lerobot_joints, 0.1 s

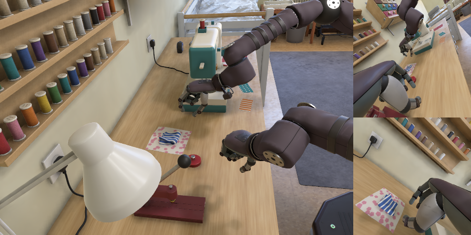R joints -1 59 22 64 72 -32 -98, 845 -49 107, 40 -2 -92, 91 -3 40, 16, tips 15 19 139, 15 65 140, 7 35 80, -9 32 71, -22 32 63. L joints 64 64 83 103 -59 42 -30, 659 230 116, 15 -22 -96, -55 79 -26, 11, tips 15 -22 140, 15 -62 141, 7 -35 80, -9 -32 70, -22 -32 63. Torso joints 461. Camera 677 841 674, 20 -81 -55, -98 -19 -8
{"right_j1.pos": -0.9, "right_j2.pos": 59.5, "right_j3.pos": 21.9, "right_j4.pos": 64.0, "right_j5.pos": 71.5, "right_j6.pos": -31.9, "right_j7.pos": -98.4, "right_grip.pos": 14, "right_thumb_x.pos": 14.7, "right_thumb_y.pos": 19.5, "right_thumb_z.pos": 139.5, "right_index_x.pos": 15.2, "right_index_y.pos": 65.2, "right_index_z.pos": 140.2, "right_middle_x.pos": 6.6, "right_middle_y.pos": 34.8, "right_middle_z.pos": 80.0, "right_ring_x.pos": -8.7, "right_ring_y.pos": 32.2, "right_ring_z.pos": 70.5, "right_little_x.pos": -22.3, "right_little_y.pos": 31.9, "right_little_z.pos": 62.8, "left_j1.pos": 64.3, "left_j2.pos": 64.2, "left_j3.pos": 83.4, "left_j4.pos": 102.6, "left_j5.pos": -59.3, "left_j6.pos": 42.0, "left_j7.pos": -29.6, "left_grip.pos": 10, "left_thumb_x.pos": 15.0, "left_thumb_y.pos": -22.3, "left_thumb_z.pos": 140.1, "left_index_x.pos": 15.1, "left_index_y.pos": -61.7, "left_index_z.pos": 141.0, "left_middle_x.pos": 6.7, "left_middle_y.pos": -35.0, "left_middle_z.pos": 79.9, "left_ring_x.pos": -8.8, "left_ring_y.pos": -32.2, "left_ring_z.pos": 69.8, "left_little_x.pos": -22.3, "left_little_y.pos": -31.8, "left_little_z.pos": 62.9, "t1.pos": 461.4}

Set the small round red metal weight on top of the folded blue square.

{"right_j1.pos": -0.9, "right_j2.pos": 59.5, "right_j3.pos": 21.9, "right_j4.pos": 64.0, "right_j5.pos": 71.5, "right_j6.pos": -31.9, "right_j7.pos": -98.3, "right_grip.pos": 14, "right_thumb_x.pos": 14.8, "right_thumb_y.pos": 19.3, "right_thumb_z.pos": 139.5, "right_index_x.pos": 15.2, "right_index_y.pos": 65.2, "right_index_z.pos": 140.1, "right_middle_x.pos": 6.5, "right_middle_y.pos": 34.8, "right_middle_z.pos": 80.1, "right_ring_x.pos": -8.8, "right_ring_y.pos": 32.2, "right_ring_z.pos": 70.6, "right_little_x.pos": -22.2, "right_little_y.pos": 31.9, "right_little_z.pos": 62.2, "left_j1.pos": 64.3, "left_j2.pos": 64.2, "left_j3.pos": 83.4, "left_j4.pos": 102.5, "left_j5.pos": -59.3, "left_j6.pos": 42.0, "left_j7.pos": -29.6, "left_grip.pos": 40, "left_thumb_x.pos": 14.9, "left_thumb_y.pos": 4.1, "left_thumb_z.pos": 141.7, "left_index_x.pos": 17.7, "left_index_y.pos": -90.2, "left_index_z.pos": 143.1, "left_middle_x.pos": 5.2, "left_middle_y.pos": -54.0, "left_middle_z.pos": 117.2, "left_ring_x.pos": -8.8, "left_ring_y.pos": -32.2, "left_ring_z.pos": 69.9, "left_little_x.pos": -22.3, "left_little_y.pos": -31.8, "left_little_z.pos": 63.0, "t1.pos": 461.3}
